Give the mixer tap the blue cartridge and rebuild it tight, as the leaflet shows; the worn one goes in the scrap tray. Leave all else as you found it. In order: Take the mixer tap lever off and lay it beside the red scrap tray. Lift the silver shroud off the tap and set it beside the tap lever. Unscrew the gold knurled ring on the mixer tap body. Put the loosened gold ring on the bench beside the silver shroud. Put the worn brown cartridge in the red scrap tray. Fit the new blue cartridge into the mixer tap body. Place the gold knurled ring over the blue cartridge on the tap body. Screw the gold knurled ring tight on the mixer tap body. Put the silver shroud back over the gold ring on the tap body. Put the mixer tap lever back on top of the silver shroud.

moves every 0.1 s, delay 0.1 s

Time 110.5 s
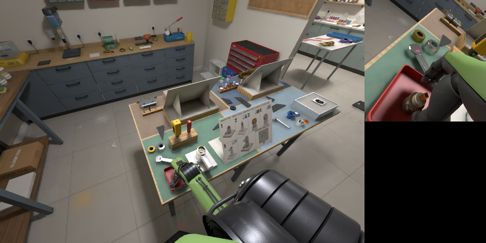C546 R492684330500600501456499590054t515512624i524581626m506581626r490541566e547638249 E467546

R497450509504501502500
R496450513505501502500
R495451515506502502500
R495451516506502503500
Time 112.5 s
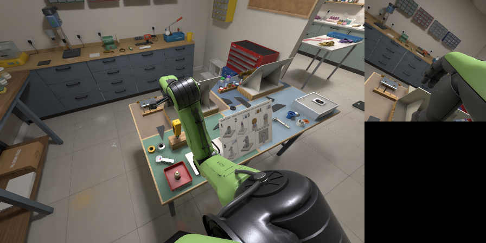C546 R482583365487590542472456585054t515512624i524581626m506581626r490541566e522619310 E467546

R498477509
hold
R500499500501500500500
hold
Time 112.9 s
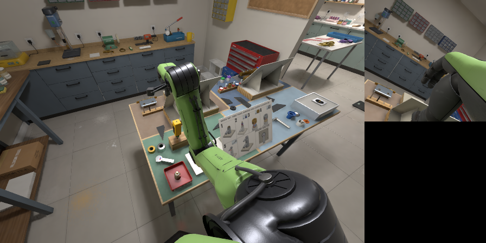C546 R482575369485588545474453584054t515512624i524581626m506581626r490541566e518612316 E467546

hold
hold
B500500504
B500500512
B500500522
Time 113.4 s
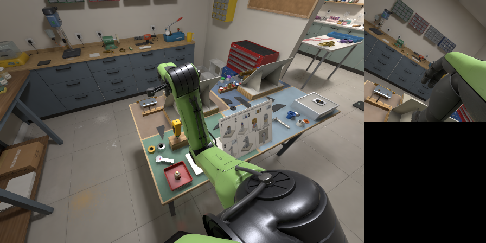C546 R481575369485588546473452584054t515512624i524581626m506581626r490541566e518612316 E467546

B500500531
R498500500500500500500 B500500539
B500500547
B500500554
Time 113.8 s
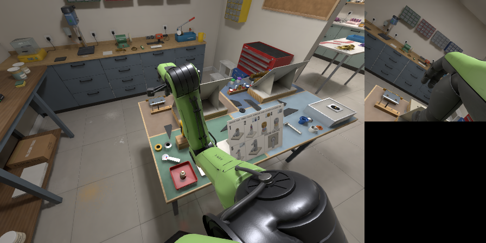C546 R481575369485588546473452584054t515512624i524581626m506581626r490541566e518612316 E467546

R499500499 B500500561
B500500567
B500500572
R499500500500500500500 B500500576
